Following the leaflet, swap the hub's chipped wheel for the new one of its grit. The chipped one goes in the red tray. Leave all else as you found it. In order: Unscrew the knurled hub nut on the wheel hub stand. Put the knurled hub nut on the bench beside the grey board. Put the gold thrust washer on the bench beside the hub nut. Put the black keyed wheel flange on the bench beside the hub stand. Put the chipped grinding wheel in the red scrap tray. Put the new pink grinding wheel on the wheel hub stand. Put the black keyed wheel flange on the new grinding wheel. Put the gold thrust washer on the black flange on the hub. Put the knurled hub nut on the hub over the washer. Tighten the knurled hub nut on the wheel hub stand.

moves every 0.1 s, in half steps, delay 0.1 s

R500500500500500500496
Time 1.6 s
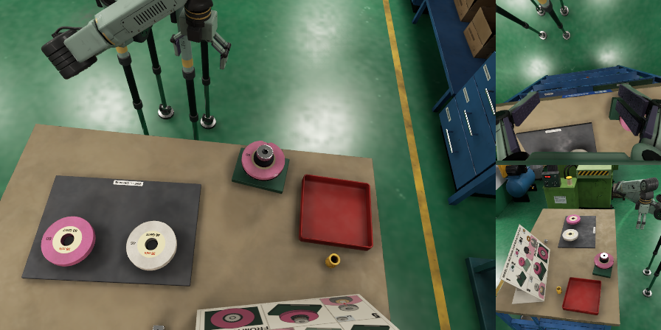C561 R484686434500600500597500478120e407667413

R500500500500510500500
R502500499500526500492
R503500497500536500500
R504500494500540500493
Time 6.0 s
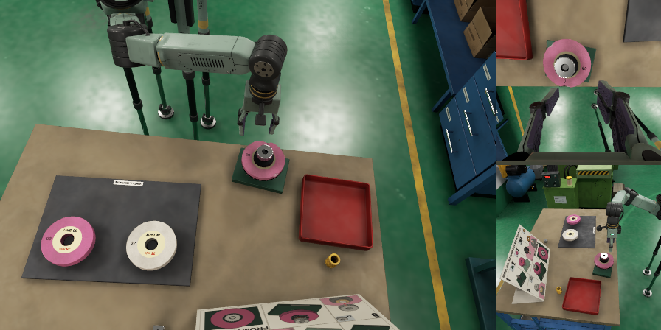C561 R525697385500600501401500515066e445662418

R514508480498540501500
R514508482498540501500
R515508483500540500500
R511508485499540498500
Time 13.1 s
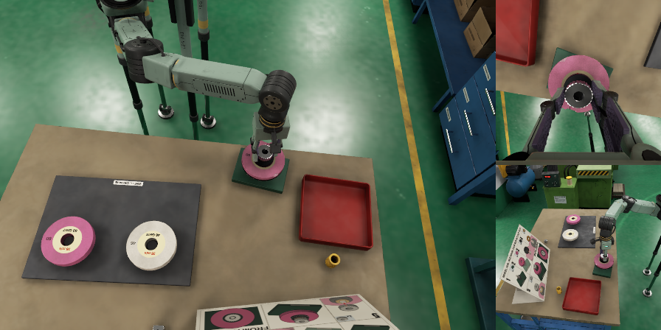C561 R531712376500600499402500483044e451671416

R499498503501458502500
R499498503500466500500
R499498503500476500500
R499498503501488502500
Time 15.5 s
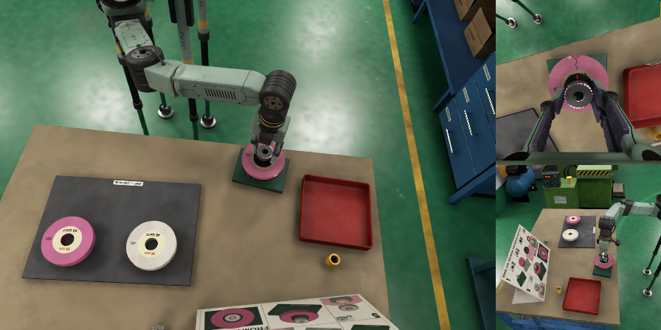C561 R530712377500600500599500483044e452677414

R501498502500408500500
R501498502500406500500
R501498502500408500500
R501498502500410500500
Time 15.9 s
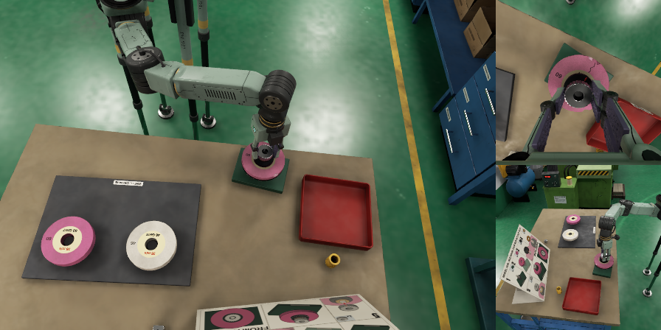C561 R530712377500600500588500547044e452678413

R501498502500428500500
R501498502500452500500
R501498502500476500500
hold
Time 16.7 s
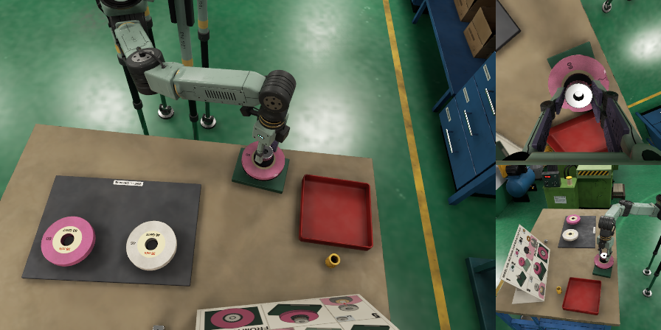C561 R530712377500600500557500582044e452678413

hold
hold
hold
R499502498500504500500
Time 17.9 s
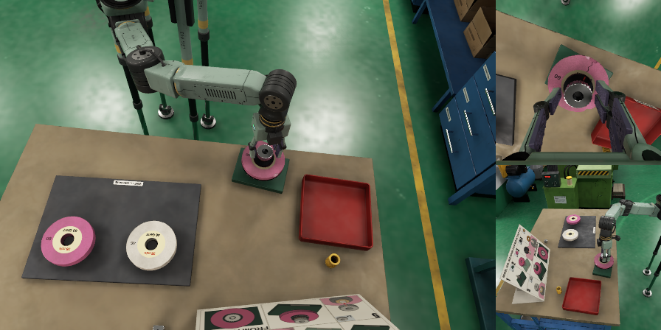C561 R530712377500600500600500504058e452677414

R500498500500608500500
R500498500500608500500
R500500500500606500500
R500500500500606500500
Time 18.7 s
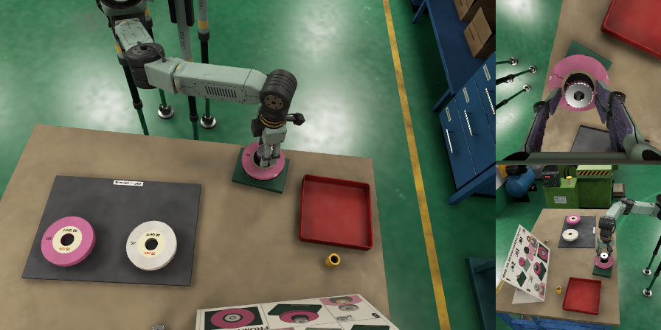C561 R530712377500600500505500400058e452674414

R500500500500606500500
R501500502500606500500
R500500500500606500500
R502500499500606500500
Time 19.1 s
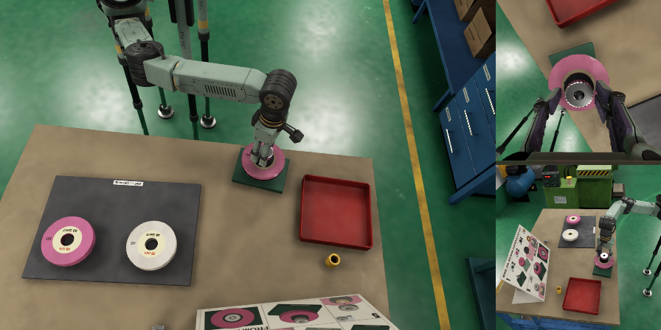C561 R530711377500600500434500425058e452673415

R500500500500606500500
R500500500500608500500
R500500500500606500500
R500500500500608500500
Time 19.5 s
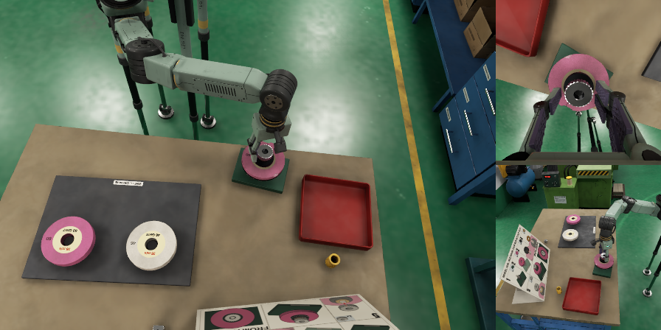C561 R531712377500600500400500493058e452671416

R500500500500608500500
R500500500500606500500
R499500498500606500500
R500500500500606500500
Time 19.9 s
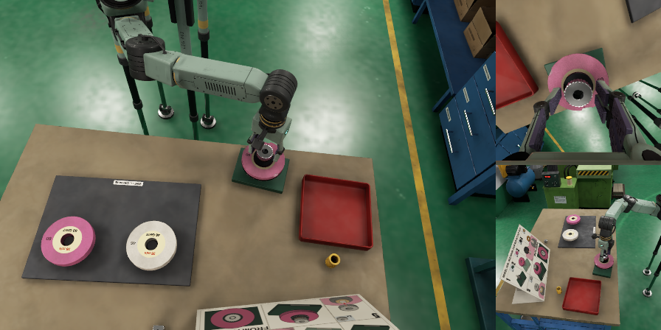C561 R531712377500600500424500565058e452669417

R500500500500608500500
R500500500500602500500
R497500499500580500500
R498500501500552500500
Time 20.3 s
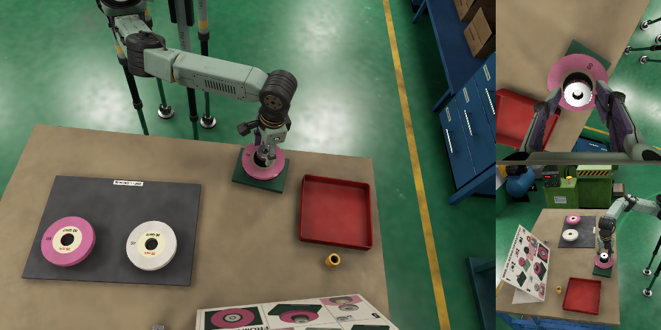C561 R531712377500600500489500599058e452667418

R500500500500524500500
hold
hold
R500500500500500500460
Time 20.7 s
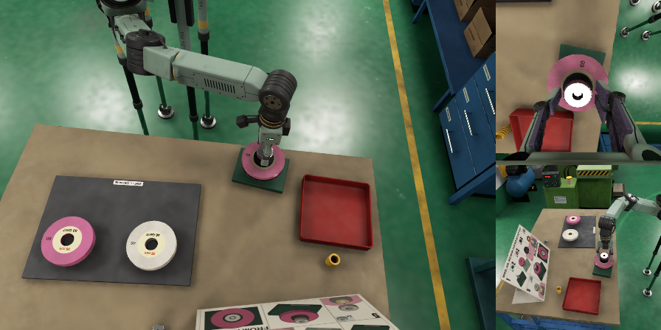C561 R531712377500600500505500600058e452667418

R500500500500500500460
R500500500500500500460
R500500500500500500460
R498500501500500500460
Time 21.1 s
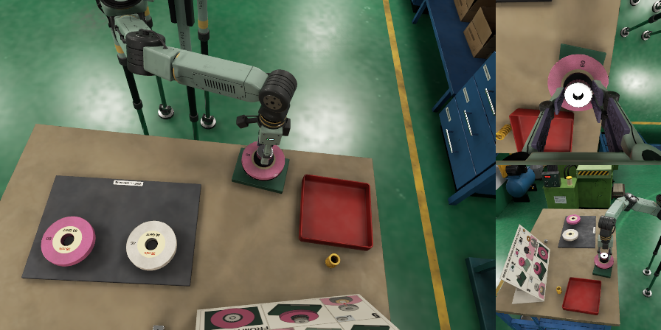C561 R531712377500600500505500600045e452667418

R499500503500498500490
R499500503500498500490
R499500503500500500490
hold
hold
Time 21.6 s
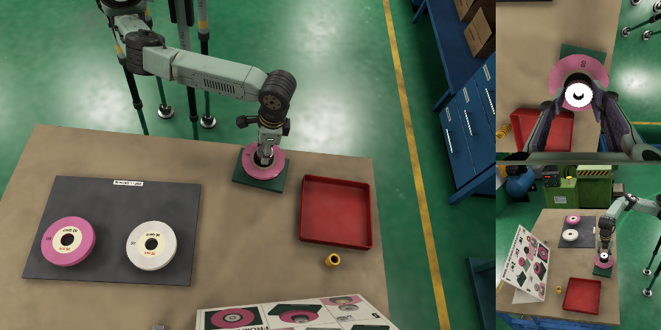C561 R530712377501600500505500600044e451667418

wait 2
R499500503501484502500
R499498503501464502500
R499498503500438500500
R499498503500418500500
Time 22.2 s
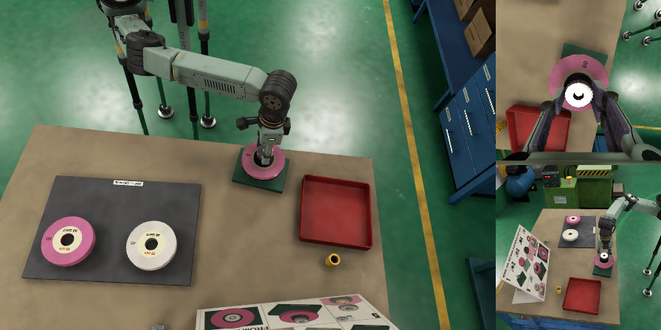C561 R530712377500600500488500599044e451668417

R499498503500408500500
R499498503500404500500
R499498503500406500500
R499498503500406500500
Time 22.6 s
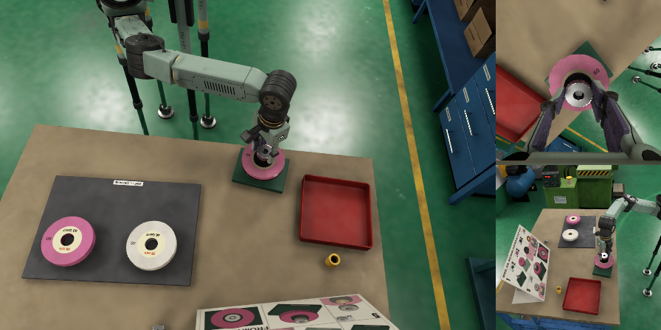C561 R531712377500600500430500571044e451670416

R499498503500406500500
R499498503500406500500
R501498502500404500500
R501498502500404500500
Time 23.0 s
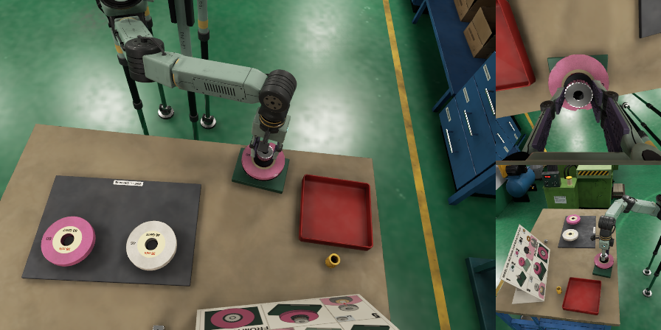C561 R531711377500600500401500513044e452671416

R501498502500404500500
R498498501500404500500
R498500501500404500500
R500500500500406500500
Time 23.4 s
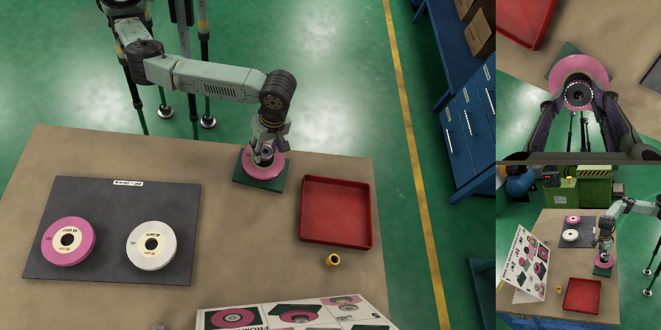C561 R530711377500600500416500446044e452673415

R501500502500406500500
R501500502500408500500
R501500502500406500500
R501500502500406500500
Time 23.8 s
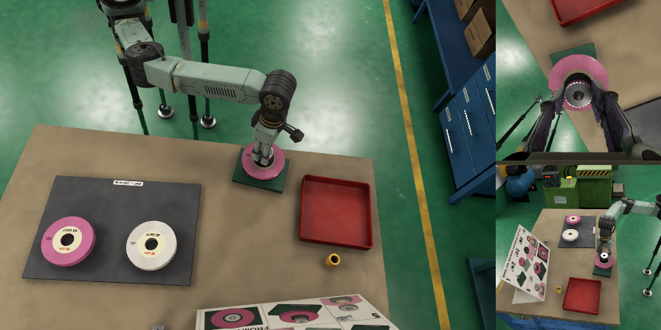C561 R530711377500600500468500405044e452674415

R501500502500406500500
R501500502500408500500
R501500502500406500500
R501500502500404500500
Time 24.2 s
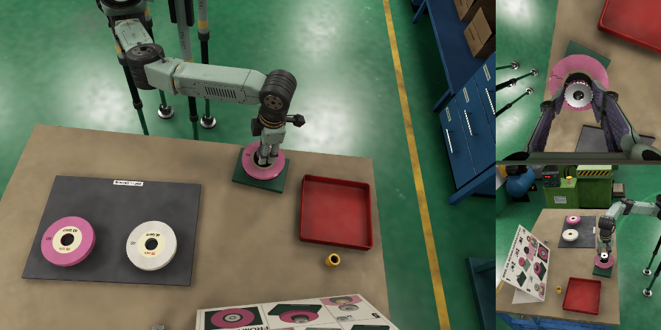C561 R530711377500600500535500406044e452675414

R501500502500406500500
R501500502500406500500
R501500502500406500500
R501500502500404500500
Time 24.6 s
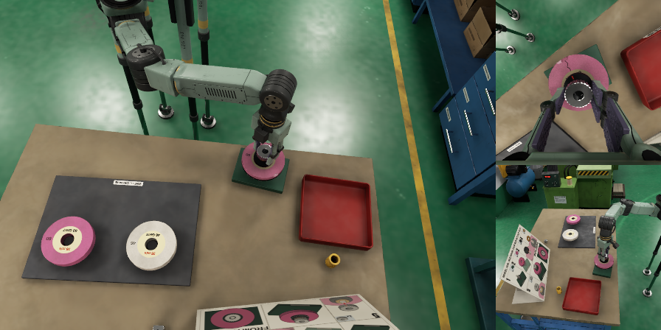C561 R530711377500600500586500448044e452676414

R501500502502404499500
R501500502502406499500
R501500504502406499500
R500500504500406500500
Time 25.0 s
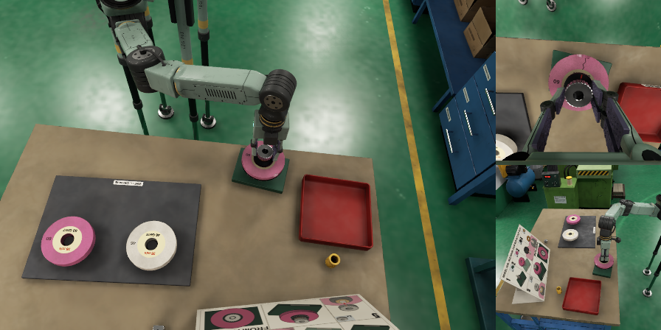C561 R530711377500600500599500515044e453677414

R500500504500408500500
R500500504502408499500
R501498504503428501500
R501498502501450502500
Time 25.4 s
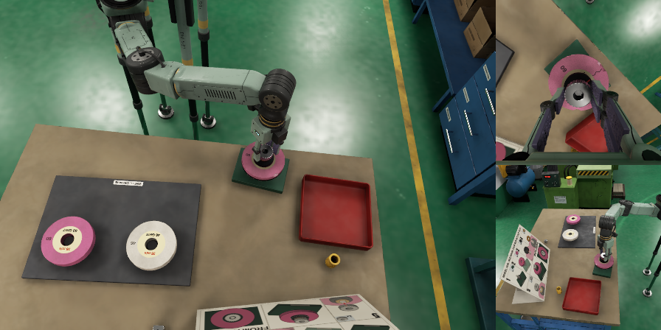C561 R530711377500600499570500572044e452678413

R499498503500474500500
hold
hold
R500498504501502502515
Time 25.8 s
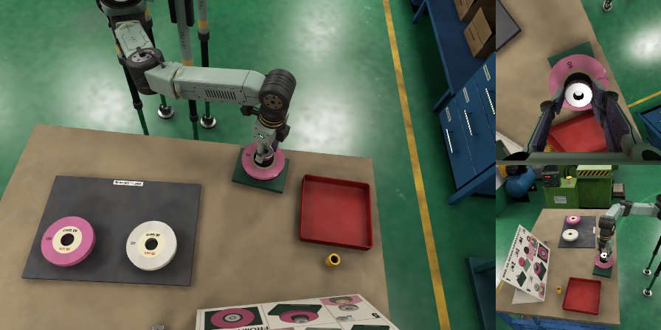C561 R530711377500600499557500582044e452678413

R500498504501502502513
hold
R500498500500500500500
hold
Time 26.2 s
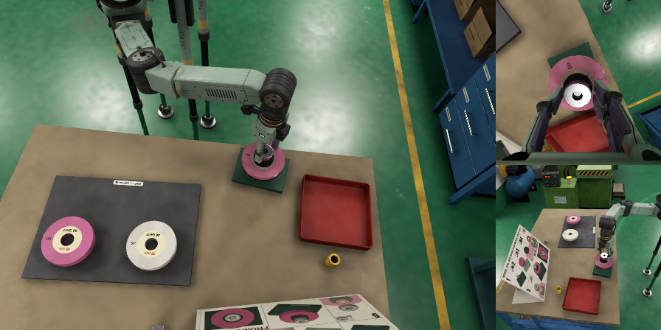C561 R530711377500600500557500582057e453678413

hold
R500500500500504500500
R500502500500516500500
R499502498500534500500
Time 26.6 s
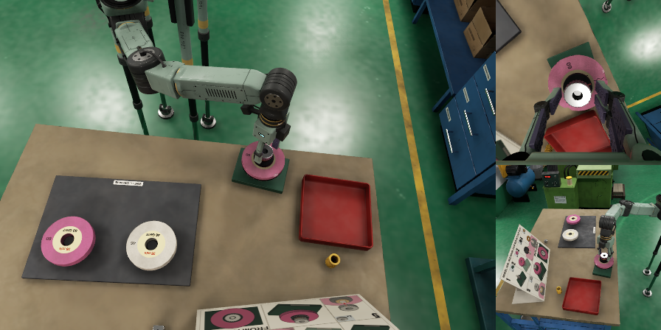C561 R530711377500600500559500581057e453678414

R499500498500564500500
R500500500500592500500
R501500502500604500500
R500500500500608500500
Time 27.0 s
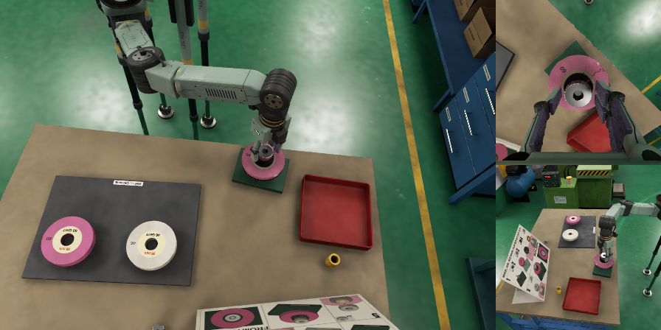C561 R530711377500600500591500542057e453677414

R500500500500608500500
R500500500500608500500
R500500500499606498500
R500500500499608498500
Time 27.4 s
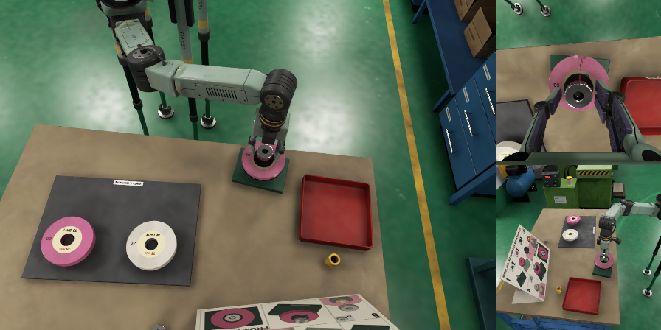C561 R530711377500600500594500466057e452676414

R500500500500608500500
R502500499500608500500
R500500500500606500500
R500500500500606500500
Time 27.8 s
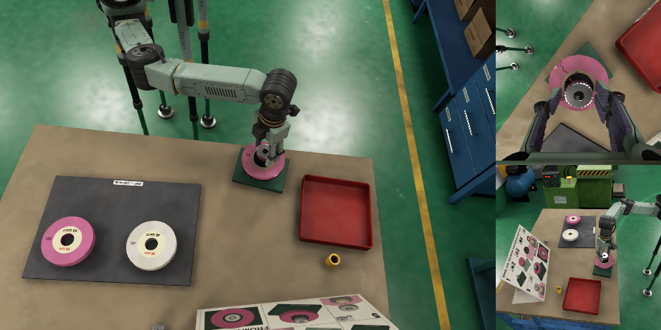C561 R531711377500600500543500410057e452675414

R500500500500606500500
R500500500500608500500
R500500500500608500500
R500500500500608500500
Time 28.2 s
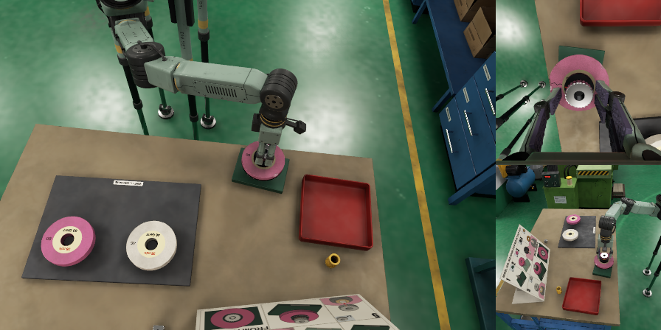C561 R531711377500600500477500403057e452674415

R500500500499608498500
R500498500499608498500
R499498498500608500500
R500498500500604500500
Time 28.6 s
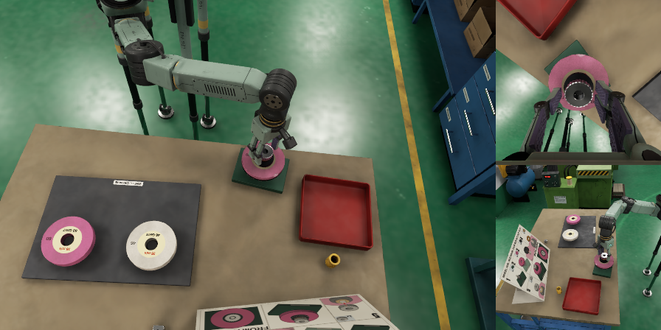C561 R530711377500600500410500456057e452672415

R500500500500606500500
R500500500500606500500
R502500499500610500500
R502500499500606500500
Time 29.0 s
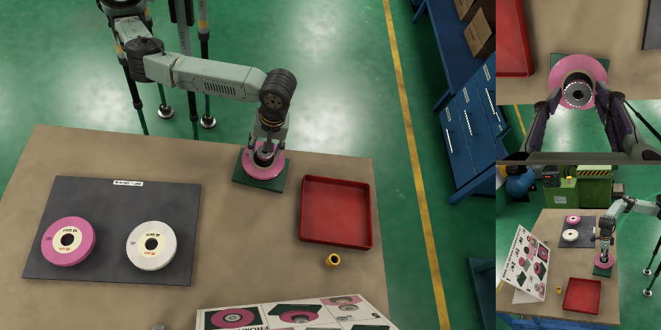C561 R530711377500600500405500531057e452670416

R500500500500608500500
R498500501500608500500
R501500502500606500500
R500500500500602500500
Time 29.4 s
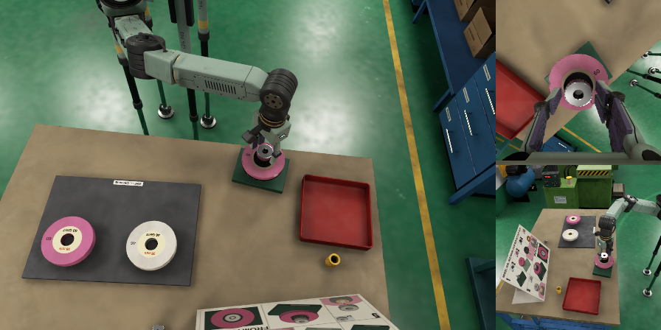C561 R531711377500600500454500589057e452668417

R500500500500580500500
R497500499500554500500
R500500500500526500500
hold
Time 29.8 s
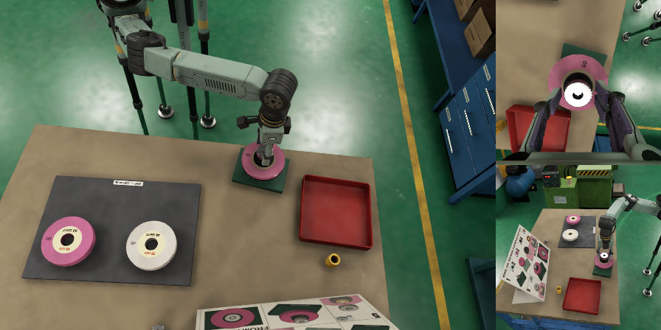C561 R530711377500600500504500600057e452667418

hold
R500500500500498500460
R500500500500500500460
R500500500500500500460
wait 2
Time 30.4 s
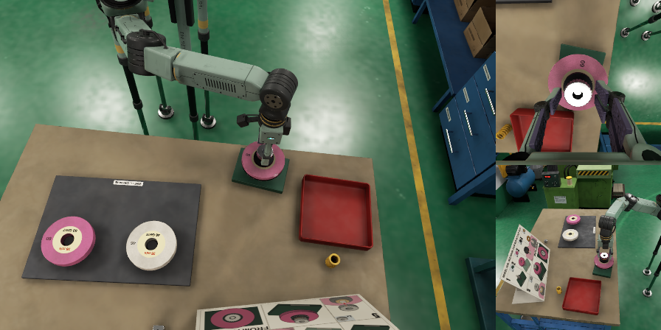C561 R531711377500600500505500600057e452667418

hold
R500502500500500500460
R499502503502500499460
R499502503502500499490
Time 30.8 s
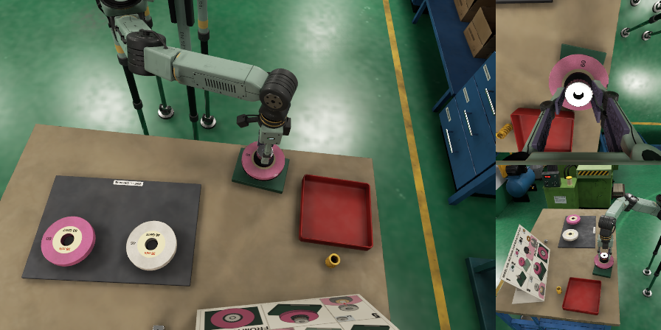C561 R531711377500600499505501600045e452667418

R499502503500500500490
R499502503501500502490
hold
hold
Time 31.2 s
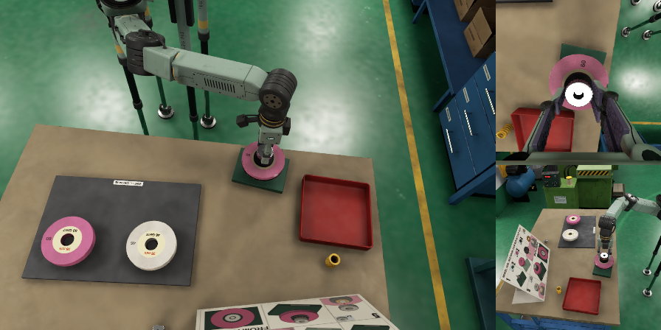C561 R531711377500600499505501600044e452667418

hold
hold
R499500503502484499500
R499498503502464499500
R499498503500442500500
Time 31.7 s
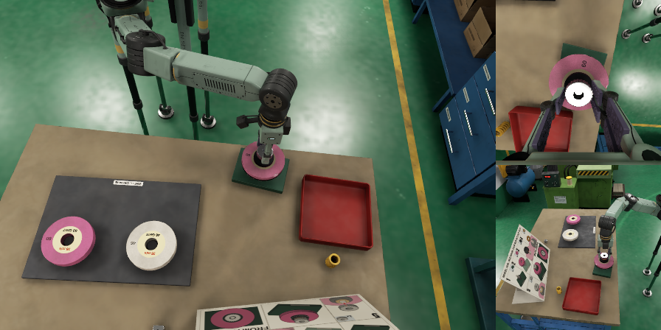C561 R531711377500600500493500600044e452668418

R499498503501424502500
R499498503501414502500
R499500503500410500500
R499500503500408500500
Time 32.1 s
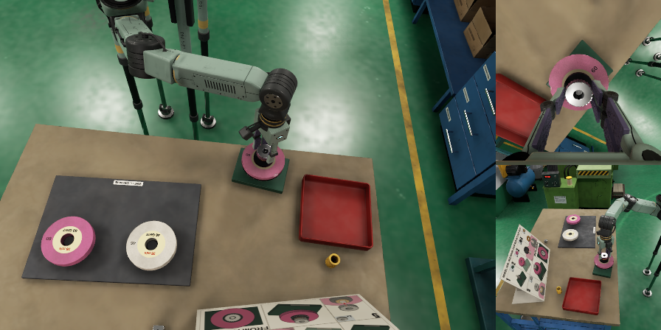C561 R531711377500600500440501580044e452669417

R498498501501410502500
R500500500501408502500
R500500500500408500500
R500500500500410500500
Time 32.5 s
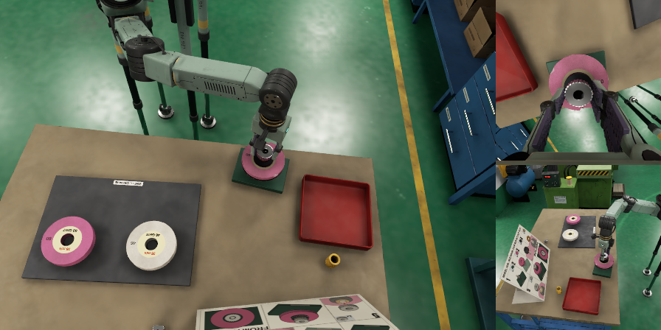C561 R531711377500600500403500526044e452671416

R498500501501414502500
R498500501501412502500
R498500501500412500500
R500500500500412500500
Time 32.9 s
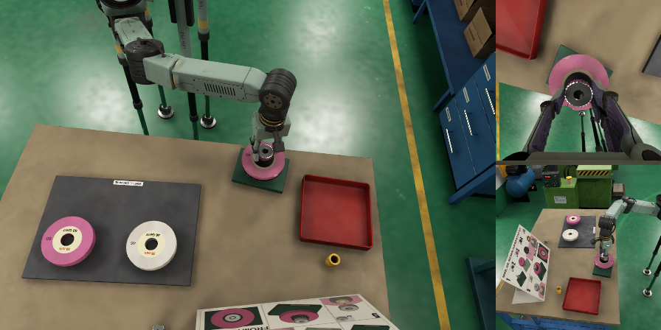C561 R530711377500600500407500464044e452672415

R500500500500412500500
R500498500500412500500
R500498500500412500500
R500498500500412500500
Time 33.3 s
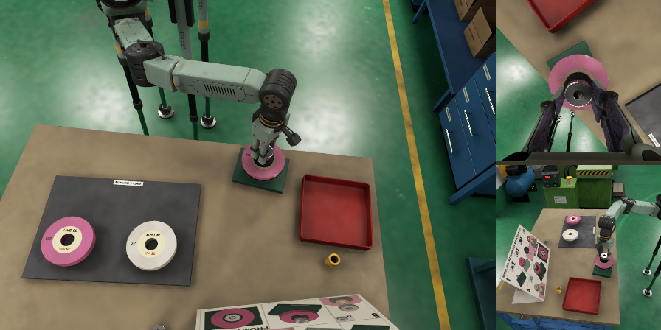C561 R530711377500600500447500415044e452674415

R500500500500412500500
R502500499500410500500
R503500501500414500500
R503498501500432500500
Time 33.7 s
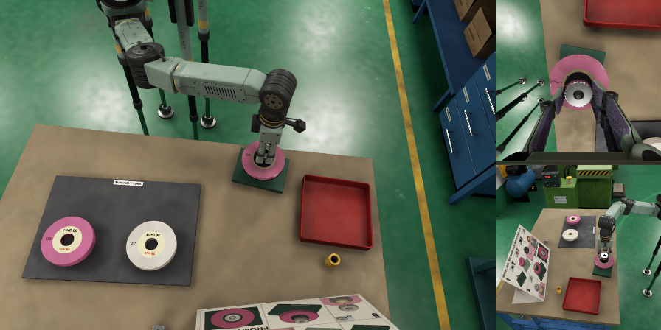C561 R530711377500600500507500400044e453675415

R501498502500452500500
R501498502499474498500
hold
hold
